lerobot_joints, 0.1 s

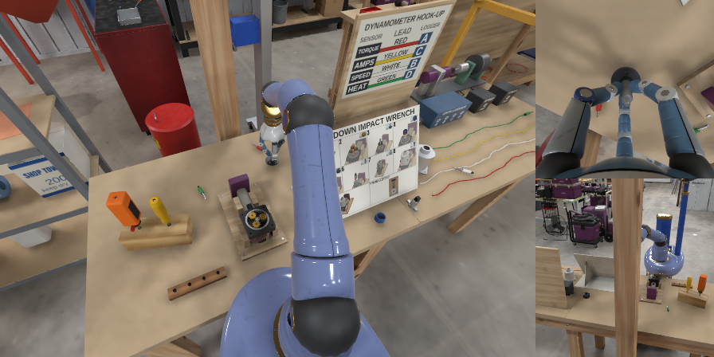R joints 22 55 11 65 -10 61 -116, 632 -165 62, 0 0 -100, -27 96 0, 10, tips 0 -11 146, 13 8 146, -11 6 146. Torso joints 593. Base. Camera 11 120 733, 59 -25 -77, -39 -92 0
{"j1.pos": 21.6, "j2.pos": 54.9, "j3.pos": 10.6, "j4.pos": 64.8, "j5.pos": -10.1, "j6.pos": 61.2, "j7.pos": -116.0, "grip.pos": 7, "thumb_x.pos": 0.0, "thumb_y.pos": -11.1, "thumb_z.pos": 146.2, "index_x.pos": 13.3, "index_y.pos": 7.7, "index_z.pos": 146.4, "middle_x.pos": -10.6, "middle_y.pos": 5.6, "middle_z.pos": 146.3, "t1.pos": 593.1, "forward.pos": 0.0, "left.pos": 0.0, "turn_left.pos": 0.0}

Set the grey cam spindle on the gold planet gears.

{"j1.pos": 21.6, "j2.pos": 54.1, "j3.pos": 10.8, "j4.pos": 64.1, "j5.pos": -10.0, "j6.pos": 62.9, "j7.pos": -116.1, "grip.pos": 0, "thumb_x.pos": 0.0, "thumb_y.pos": 5.9, "thumb_z.pos": 136.2, "index_x.pos": -9.2, "index_y.pos": -6.3, "index_z.pos": 131.4, "middle_x.pos": 9.9, "middle_y.pos": -5.4, "middle_z.pos": 131.3, "t1.pos": 593.1, "forward.pos": 0.2, "left.pos": 0.1, "turn_left.pos": 0.0}
